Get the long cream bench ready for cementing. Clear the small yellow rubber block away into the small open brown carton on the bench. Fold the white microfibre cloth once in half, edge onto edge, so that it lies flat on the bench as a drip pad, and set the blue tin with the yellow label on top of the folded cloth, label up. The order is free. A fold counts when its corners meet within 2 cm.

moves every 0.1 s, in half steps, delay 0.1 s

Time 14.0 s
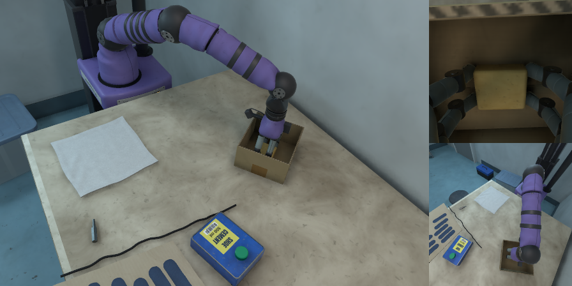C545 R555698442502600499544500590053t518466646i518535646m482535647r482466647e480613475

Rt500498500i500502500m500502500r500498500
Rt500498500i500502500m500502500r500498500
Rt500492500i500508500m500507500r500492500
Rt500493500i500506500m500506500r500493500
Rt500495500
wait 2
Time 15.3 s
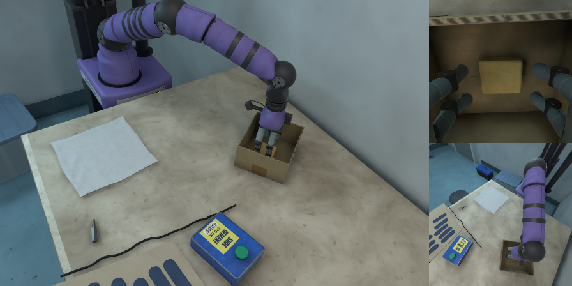C545 R554685442506600497544500590067t518458646i518542646m482542646r482458647e476604477

R478426510496504491500
R478440510496504491500
R480456509497504495500
R488476504499502498500
hold
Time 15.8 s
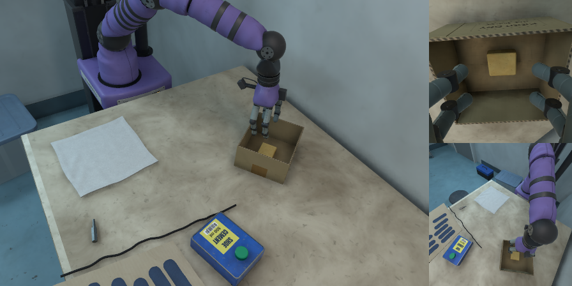C545 R549671445512599493546501589067t518458646i518542646m482542646r482458647e467592482

hold
hold
R481500504500502500500t500503500i500497500m500497500r500503500
R460500506501506502500t500509500i500492500m500492500r500508500
R437498507502510503500t500501500i500498500m500498500r500502500
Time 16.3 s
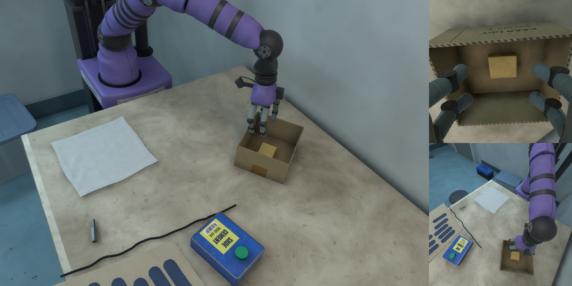C545 R544671445512599493548500588062t518461647i518539646m482539646r482461647e463590482

R422502510502512503500t500505499i500492499m500492499r500508499
R414500513502512503500t500502500i500498500m500498500r500502500
R415498515503512505500t500505500i500495500m500495500r500505500
R420498514503514505500t500504501i500496501m500496501r500504501
R420498511503514505500t500501500i500498500m500498500r500502500
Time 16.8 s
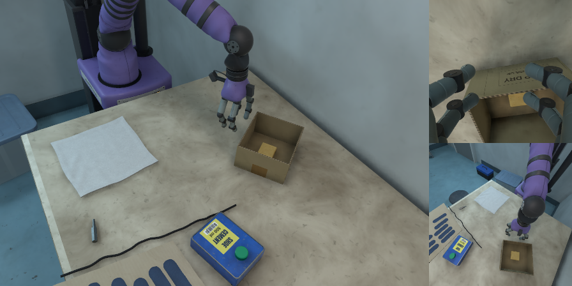C545 R522671449508600494559500581049t518467647i518533646m482533646r482467647e449578489

R420500507503512505500t500507498i500490498m500490498r500510498
R417500504503512505500t500502500i500498500m500498500r500502500
R416498505503512505500t500505499i500494499m500494499r500506499
R416498505502512503500t500499501i500503501m500503501r500497501
R416502505502510503500
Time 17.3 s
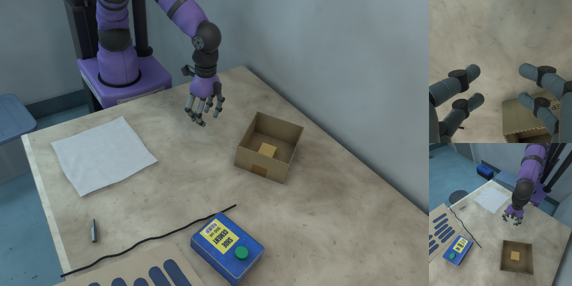C545 R499671450504600496568500573039t518472646i518527646m482527646r482473646e438571498

R417508504502510503500t500498501
R417512504501510502500
R419516505503508501500
R419520505504508502500
R418526501502508503500
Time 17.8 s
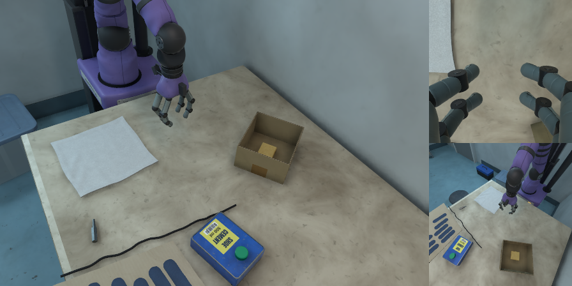C545 R476675452502600498574500567043t518470647i518530646m482530646r482470647e430567506

R420528500501508502500
R418530498501510502500
R421532499502510503500
R426532502502508503500
R439526503501506502500
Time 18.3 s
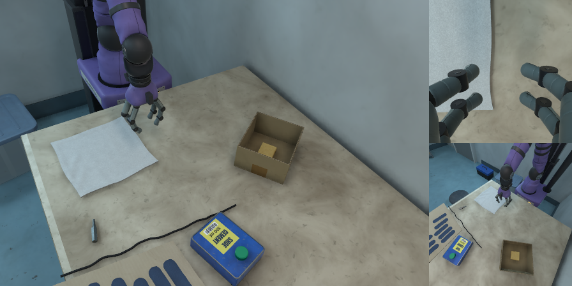C545 R454684452500600500579500561043t518470647i518530646m482530646r482470647e425566507

R455516502
R477508502498502501500
hold
R500498500501502502500
hold
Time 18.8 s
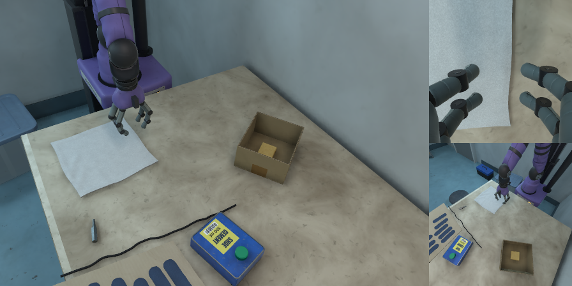C545 R448686452500600499581501559043t518470647i518530646m482530646r482470647e424566507

R500500500500500500500
hold
Rt500503500i500498500m500497500r500503500
R499506498t500503499i500496499m500496499r500504499
R498514497t500508498i500489498m500489498r500511498
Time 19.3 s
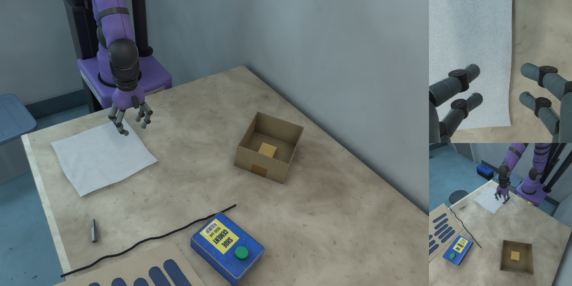C545 R448687452500600499581501559040t518472647i518528646m482528646r482472646e424566506

R497522495t500502500i500499500m500498500r500502500
R495526493t500505499i500494499m500493499r500507499
R494530495t500497501i500504501m500504501r500496501
R495530496i500503501r500496501
R496524498
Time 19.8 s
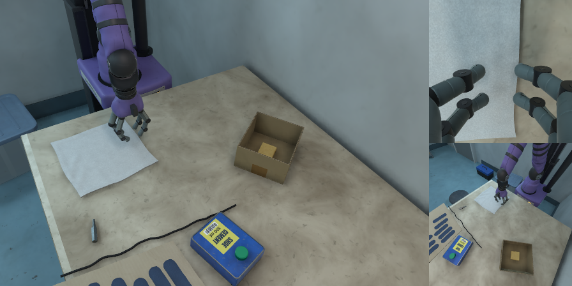C545 R446694450500600500581500559034t518475646i518525646m482524646r482476646e424569500

R496516498
R497508499
hold
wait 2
R500502500
hold
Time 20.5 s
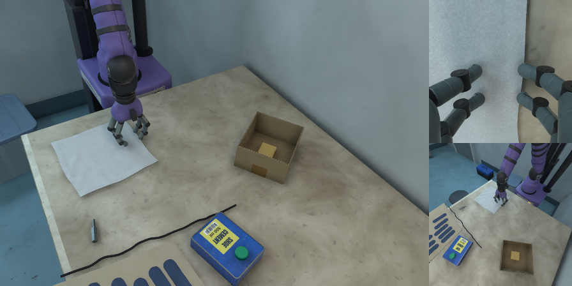C545 R446697450500600499581501559037t518473646i518527646m482526646r482473647e424569497

R499504498
R502504499
R502504499
hold
R499502498
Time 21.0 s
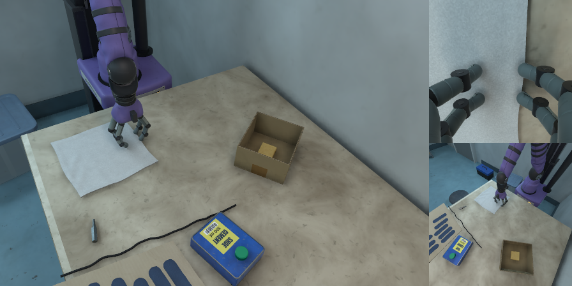C545 R446698450500600500581501559037t518473646i518527646m482526646r482473647e424570496

R500504500
R500506500
hold
R500500500
hold
R500500500t500499500
Rm500501500r500499500
Rm500501500
hold
Ri500501500
R500502500i500501501m500501501
R500504500
Rt500500501
hold
R500504500m500499500
Ri500502500
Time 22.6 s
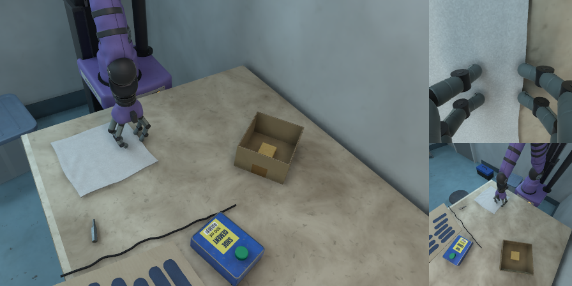C545 R446698450500600499581501559037t518473647i518527646m482527647r482473647e424570496

hold
Rt500499500r500499501
hold
Rm500499499
Rt500503500i500499501m500496500r500502501
Rt500506500i500496500m500494500r500505500
Rm500495500r500505500
Rt500506500i500495500m500494500r500506500
Rt500506500i500495500m500495500r500506500
Rt500506500i500495500m500495500r500505500
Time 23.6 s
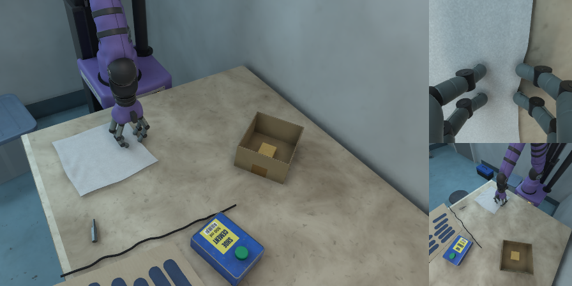C545 R446698450500600499581501559028t518479647i518523646m482521647r482478647e424570496

Rt500506500i500495500m500494500r500505500
Rt500506500i500495500m500494500r500505500
R500506500t500506500i500495500m500494500r500505500
Rt500506500i500496500m500494500r500505500
R501504502t500506499i500496500m500494499r500505500
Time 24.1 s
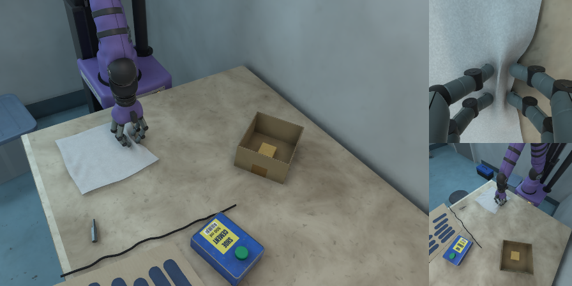C545 R446698449499600499581501559014t518487647i518517646m482514647r482484647e424570496

Rt500506499i500496500m500494499r500505500
Rt500506500i500496501m500494500r500505500
Ri500495500r500501500
Rt500506499i500494499m500493499
Rt500501499i500493499m500497498
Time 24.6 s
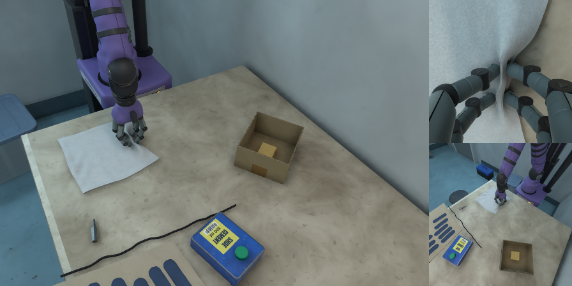C545 R446698450500600499581501559004t518493648i518514648m482510648r482486647e424570496

Rt500504498i500495498m500493497r500505498
Rt500508496i500490496m500488495r500511496
Rt500512495i500486494m500484493r500516494
Ri500485494m500484493
hold
Rt500513494i500482492m500481491r500518493
Rt500520489i500472485m500471483r500528485
Rt500526484i500464478m500464476r500535479
Rm500464476
hold
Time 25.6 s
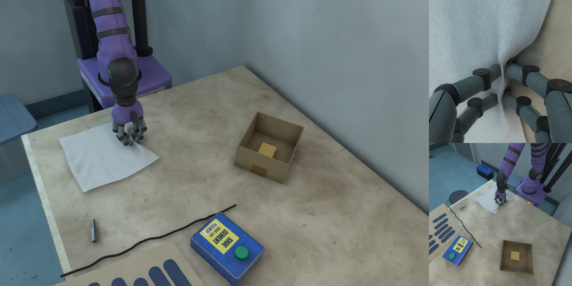C545 R446698450500600499581501559001t518495647i518512647m482507647r482490645e424570496

hold
R500498500
R500492500
R499484498
R496476498
R495474496
R495474496
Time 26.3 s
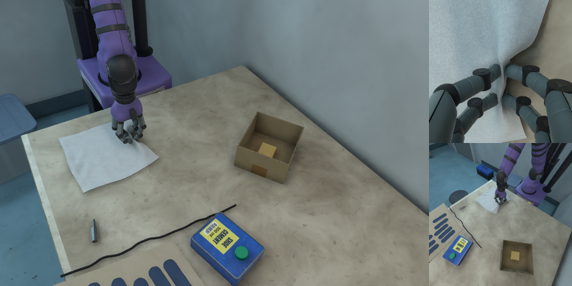C545 R445694449500600500581501559001t518495647i518512647m482507647r482490645e423569500

R493474493503500498500
R490474492504500495500
R489476491504500495500
R489478491505500494500
R486480490505500494500
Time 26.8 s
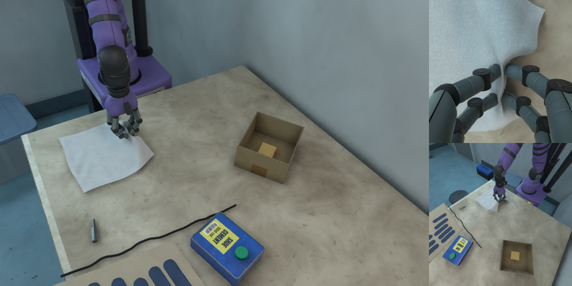C545 R443687447503600502581496559001t518495647i518512647m482507647r482490645e421567502

R484480491503500493500
R483482490504500492500
R481484484507500493500
R480486485507500493500
R481484486504500492500
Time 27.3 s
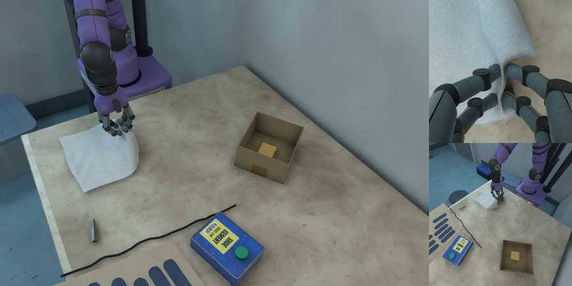C545 R439682444510599507580488558001t518495647i518512647m482507647r482490645e417568502

R481486486504500492500
R481490486505500494500
R485494489504500495500
R489496495503500498500
R493496497502500499500
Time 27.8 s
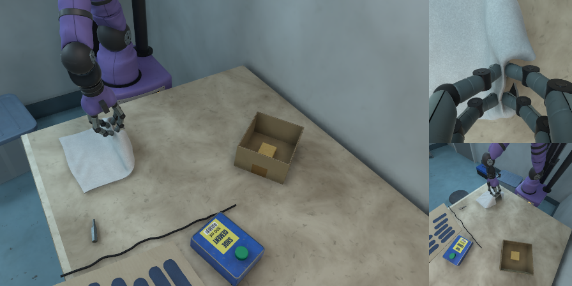C545 R434679441516598511579480558001t518495647i518512647m482507647r482491645e414569500

hold
hold
hold
hold
hold
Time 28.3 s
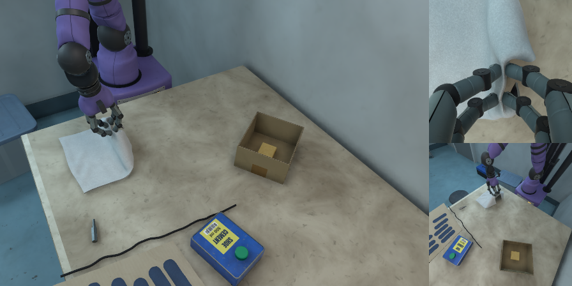C545 R434679441516598512579480558001t518495647i518512647m482507647r482491645e414569500

R501502502
hold
hold
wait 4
R498496497504500495500
R494492495508500490500
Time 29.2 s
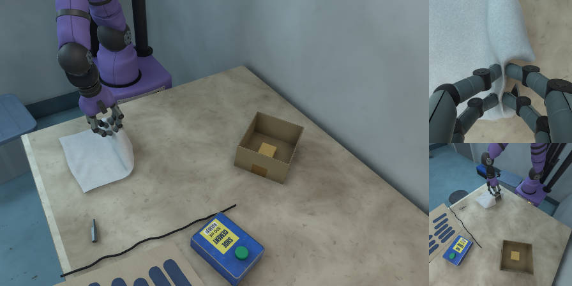C545 R434679441518598513579478558001t518495646i518512647m482507647r482491645e414569499

R490490492511500485500
R487488492514500481500
R486490490515500480500
R486492490515500480500
R486496490515500480500
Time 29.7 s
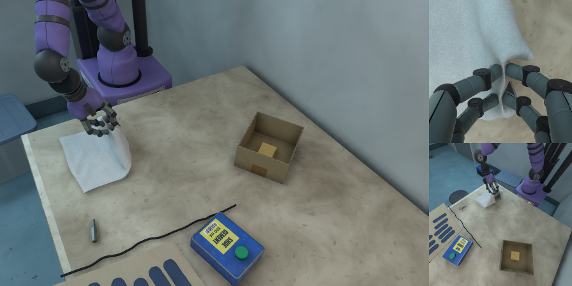C545 R431676439532592524574460554001t518495646i518513647m482508647r482491645e408572494

R486496490515500480500r500531482
R486498490515500480500
R486500490515500480500
R489502491515500480500
R489504491515500480500
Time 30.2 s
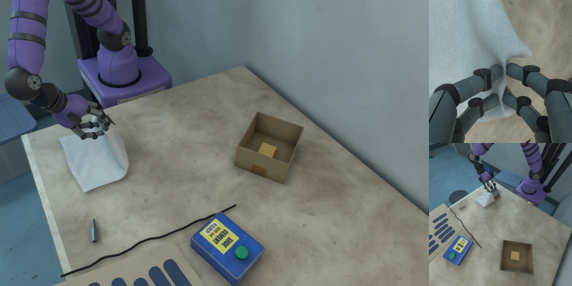C545 R428675436549580536564439547001t518496646i518513647m482508647r482492644e399580484

R489504491515500480500
R489506491515500480500
R490508492515500480500
R490508492515500480500
R490508492515500480500
